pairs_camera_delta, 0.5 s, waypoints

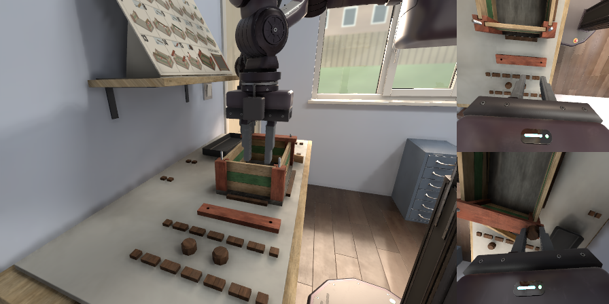R 67 -79 755, 2 94 35, -100 3 -1, 26. L 57 6 412, 2 94 35, 93 11 -36, 30. Camera 323, -3 -94 -34

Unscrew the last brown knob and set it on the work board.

R: position x=-1 y=+0 z=-1 rotation rx=+0.0 ry=+0.1 rz=+0.0 grip=+12 | L: position x=+0 y=+0 z=+0
